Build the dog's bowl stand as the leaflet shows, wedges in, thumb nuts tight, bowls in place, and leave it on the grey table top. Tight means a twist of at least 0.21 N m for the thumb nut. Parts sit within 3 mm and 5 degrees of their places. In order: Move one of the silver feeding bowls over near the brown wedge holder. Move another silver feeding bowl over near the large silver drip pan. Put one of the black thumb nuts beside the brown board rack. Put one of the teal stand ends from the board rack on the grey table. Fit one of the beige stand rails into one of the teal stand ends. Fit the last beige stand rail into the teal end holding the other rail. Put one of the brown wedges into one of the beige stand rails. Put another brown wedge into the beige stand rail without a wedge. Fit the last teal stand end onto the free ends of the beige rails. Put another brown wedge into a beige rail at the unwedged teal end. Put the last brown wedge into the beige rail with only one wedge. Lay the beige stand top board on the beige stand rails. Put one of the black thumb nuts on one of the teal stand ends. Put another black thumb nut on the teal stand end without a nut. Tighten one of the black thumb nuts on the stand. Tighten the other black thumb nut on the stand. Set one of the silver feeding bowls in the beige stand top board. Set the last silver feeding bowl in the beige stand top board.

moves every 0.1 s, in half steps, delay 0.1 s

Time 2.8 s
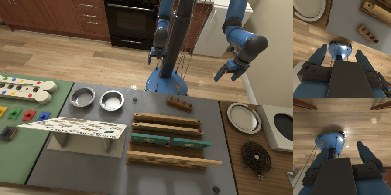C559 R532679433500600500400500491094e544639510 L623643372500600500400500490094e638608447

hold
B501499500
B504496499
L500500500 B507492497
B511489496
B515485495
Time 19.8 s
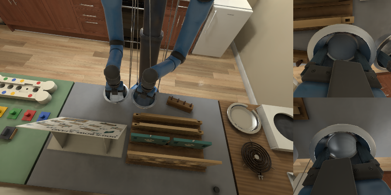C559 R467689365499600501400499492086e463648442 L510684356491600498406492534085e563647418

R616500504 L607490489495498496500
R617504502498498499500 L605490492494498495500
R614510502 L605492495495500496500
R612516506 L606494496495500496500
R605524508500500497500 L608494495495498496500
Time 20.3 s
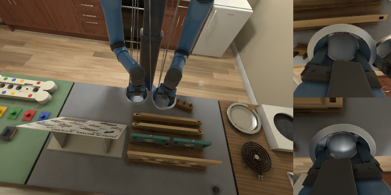C559 R502691366499600501400499491086e465648436 L542681354493599493406495534085e571648429

R599532509 L606494494495498496500
R579544508 L606496496496500495500
R557552508 L608498498496500495500
R528548506 L608500498
R508538503 L609500496499498494500
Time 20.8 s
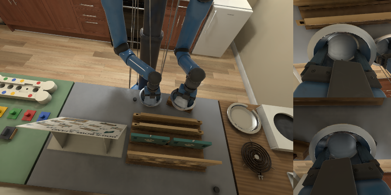C559 R524702369499600500400499491086e472647430 L572680353495599489406499533085e571648435

R502520501 L608502498
R500506500 L606506501501500496500
L606512504504500495500
L605518505506500495500
L601532510508500496500
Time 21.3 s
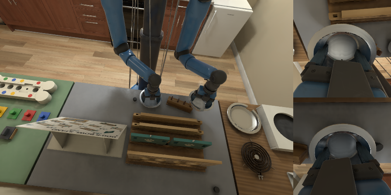C559 R524706369500600500400500491086e472647430 L601682353498600491406501533085e571648429

L593546517507500498500
L585558515508500496500
L574566512508500496500
L553570510507500498500
L535566507
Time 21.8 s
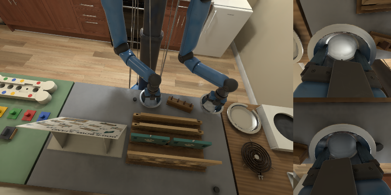C559 R524706369500600500400500491086e472647430 L623697357499600498406499533085e576647422

L519552505
L506536502
L502520501501500498500
hold
hold
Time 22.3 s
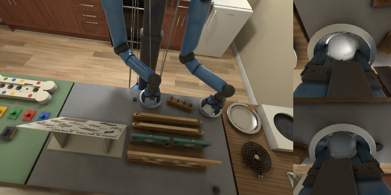C559 R524706369500600500400500491086e472647430 L627708358500600500406500533085e578647420

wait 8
R500498500500500500490 L500500500500500500490
R500498500500500500490 L500500500500500500490
R500500500500500500490 L499498502500500500490
hold
R500500500500500500488 L500500500
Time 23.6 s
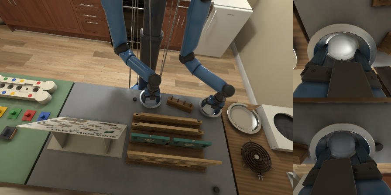C559 R524706369500600500400500491076e472647430 L627708358500600500406500533085e577647421

L500500500500500500489
hold
hold
R499498502
hold
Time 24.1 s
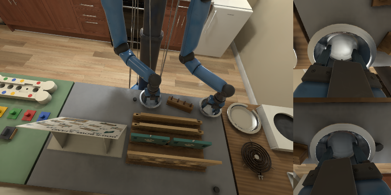C559 R524706369500600500400500491064e472647429 L627708358500600500406500533064e577647421

hold
R502482501 L500484500
R502456501 L500464500
R502442501 L500454500
R500438503 L498452499
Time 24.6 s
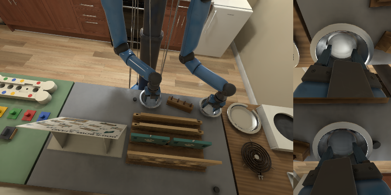C559 R524701369500600500400500491064e472647430 L627704358500600500406500533064e577647421

R489438504498494499500 L498456499
R476440504497486498488 L500460500
R464452507498476496500 L500474500
R456468511498468496500 L500490500
R453482515497466498500
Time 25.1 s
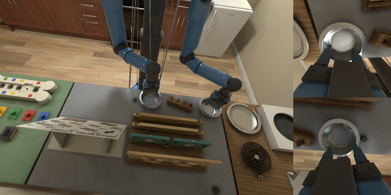C559 R519685370502600499402502481056e470647432 L627693357500600500406500533064e578647420

R456492514497466500500
R460498509499464502500
R462502506499464502500
R465506506499466502500
R465506506500466503500
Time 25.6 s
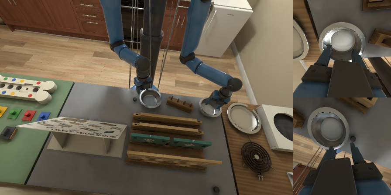C559 R508683373504600498414502449052e464648439 L627693357500600500406500533064e578647420

R468508506500464503500
R470510502500464503500
R472512501499466504500
R473514499499466504500
R477518497500464503500
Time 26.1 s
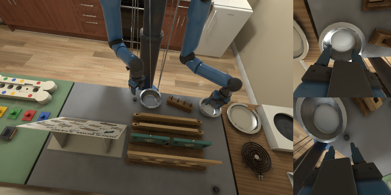C559 R499685374502600499436500423052e462648443 L627693357500600500406500533064e578647420

R482524494500464503500
R490530490500466503500
R497536488500466503500
R505538486502470501500
R511536489500476500500
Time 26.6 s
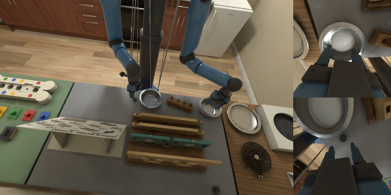C559 R495693372500600500465500406052e462648444 L627693357500600500406500533064e578647420

R509524492498486499500
hold
R500500500500500500500
hold
hold
R500514500
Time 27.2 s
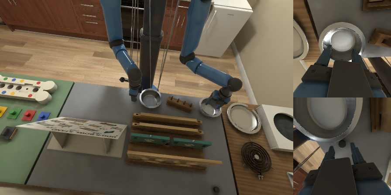C559 R497699370500600500477500403052e462648442 L627693357500600500406500533064e578647420

R500532500500502500500
R500538500
R500536500
R500524500
hold
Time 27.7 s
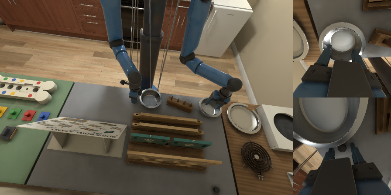C559 R497706370500600500476500403052e462648442 L627693357500600500406500533064e578647420

hold
R500500500500500500460
R500500500500500500460
R500498500500500500460
R500498500500500500460
R500500500500500500468
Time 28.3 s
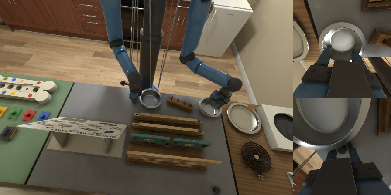C559 R497707370500600500476500403032e462648442 L627693357500600500406500533064e578647420

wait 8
R500502500
hold
hold
R498474499
R495446496
R497430480501496498500
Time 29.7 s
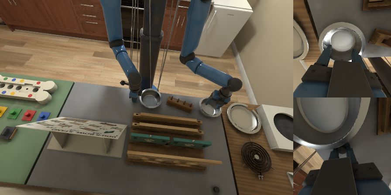C559 R497705370500600500476500403026e462648442 L627693357500600500406500533064e578647420

R505426464502494497500
R534434453504494495500
R565450452503492492500
R588464454505492491500
R597476459505494491500
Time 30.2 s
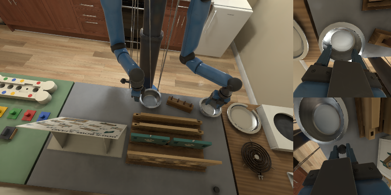C559 R503687361504600502481503402026e468647430 L627693357500600500406500533064e578647420

R602488463502494491500
R604500467501492493500
R603514471500492497500
R597528476498494499500
R585546485495494504500
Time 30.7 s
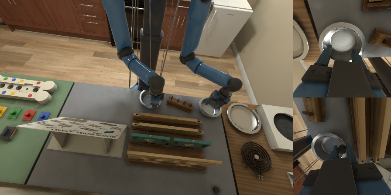C559 R531686351509599505488506401026e482642413 L627693357500600500406500533064e578647420

R570562494493494509500
R544572499491496511500
R520574500493496509500
R506560502495498506500
R500540500
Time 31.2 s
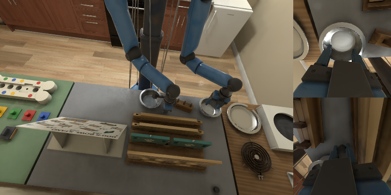C559 R548703348501600501493501400026e493637407 L627693357500600500406500533064e578647420

R497522500
hold
hold
hold
R499506502500500500518
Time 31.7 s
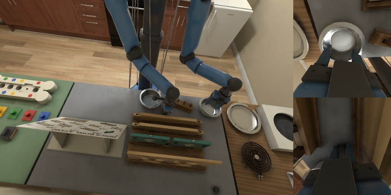C559 R548707348500600499493499400026e494636406 L627693358500600500406500533064e578647420

hold
hold
hold
hold
hold
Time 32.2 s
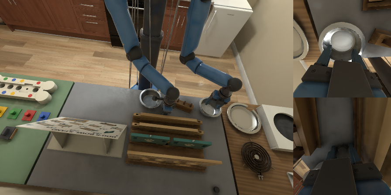C559 R548708349500600500493500400044e494636407 L627693357500600500406500533064e578647420

R497494500
R496472502
R498448503501500498500
R498428509505500491500
R497416510509500485505
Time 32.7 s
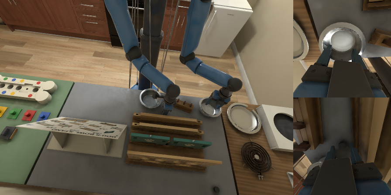C559 R548700349502600500493500400044e493637408 L627693357500600500406500533064e578647420

R489412491510502480500
R482414468509502479500
R478424443505500484500
R477434422501500488505
R479442410499500492497
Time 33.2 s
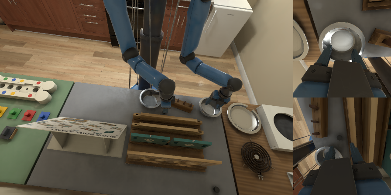C559 R543678341518598506493508401049e489637404 L627693358500600500406500533064e578647420

R481446407495500494500
R481452407494500495500
R479460406494502495500
R475468405492502497500
R468476407492502497500
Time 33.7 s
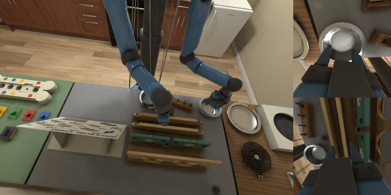C559 R538665318524597503493504400046e490626386 L627693357500600500406500533064e578647420

R455492417494502498500
R443508430494502498500
R443524459496502499500
R453530486
R474520500500502500500
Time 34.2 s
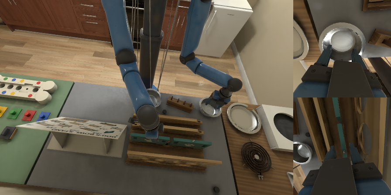C559 R525666297526597498492500400046e485617374 L627693357500600500406500533064e578647420

hold
R502500501
hold
R500502500
R494518498
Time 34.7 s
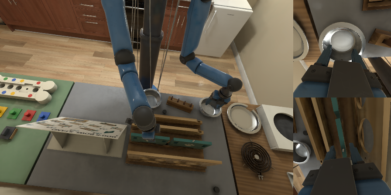C559 R523668297526597498491500400046e484618375 L627693357500600500406500533064e578647420

R492538497
R494554498
R496562499
R497556500499500502500
R498542499
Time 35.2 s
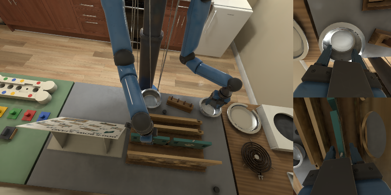C559 R521681297526597498491500400046e483618374 L627693357500600500406500533064e578647420

R500522500
hold
hold
R499500502500500500460
R500500500500500500460
R500500500500500500460
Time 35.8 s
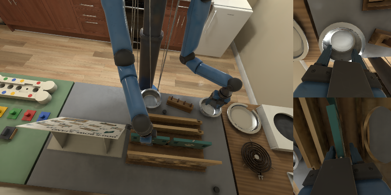C559 R521685297525597497491500400046e483617374 L627693357500600500406500533064e578647420

R500498500
R500498500500500500462
hold
hold
hold
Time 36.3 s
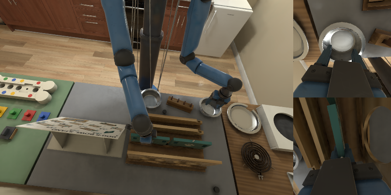C559 R521685297525597498491500400020e483617374 L627693357500600500406500533064e578647420

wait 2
R500474500 L483480479496512502484
R498446499 L467462457495522504500
R491432505500506500500 L457460441494528505500
R482432517501512498500 L453468433491532508500
R479432537501522496500 L451474429491536508500
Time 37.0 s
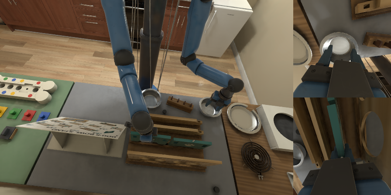C559 R520676297525597497489500401019e483619375 L621687349497600496411499546052e579647416

R476434550501530493500 L451478429491536508500
R461448561499534494500 L451482432491534508500
R443464564498536499500 L450484434490534510500
R429482566497536500500 L446486436490534510500
R421494566497534500500 L446486438491532508500
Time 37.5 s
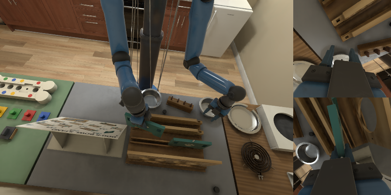C559 R511661310527596488462499408019e476632390 L607681330487599491432498573048e582644405

R418502563498532503500 L454488449492526507500
R418508560499532504500 L468490463494520505500
R417516562501530506500 L485494481496512502500
R415522564501530506500
R417526568502530507500 L499500502
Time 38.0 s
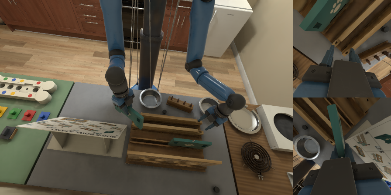C559 R488662327519596478435496424019e468643410 L596679317480597489450499587048e582641397

R421530570504528508500 L500500503
R423536570505528509500
R427540565508526509500
R438534554508522506500
R454524540506518505500
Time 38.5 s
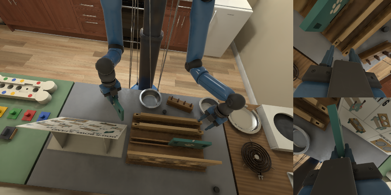C559 R467671346506597479418493443019e464647431 L596679317480597489450500587048e582641397

R476512522
R492504507500502503500
hold
hold
B499499499
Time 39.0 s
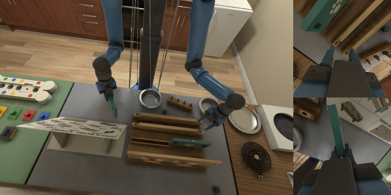C559 R460674351502598481414492450019e463648436 L596679317480597489450500587048e582641397

B493496491
B482489478
L496496505500500500500 B471483466
B465479459
B464479458
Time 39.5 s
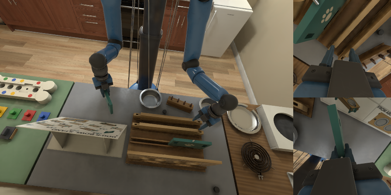C559 R451675361501598481411492455019e459648447 L585680319479597491456499590048e575641400

B470483465
L504502498 B482490478
hold
hold
hold
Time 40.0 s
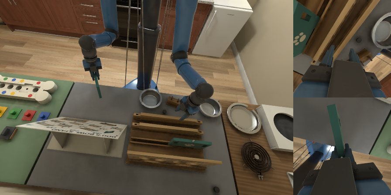C559 R434674386499598480407492465019e453648467 L563677330479597492465500594048e563641409

hold
hold
hold
hold
hold
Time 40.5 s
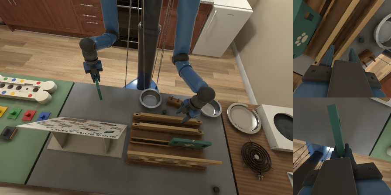C559 R435674384499598480407492465019e453648466 L564678328478597492465500594048e564641408

hold
hold
R469498491498510499500 L485500486500510500500
R435496485497520498500 L470498477499522502500
R412494480496526495500 L459498468498530503500
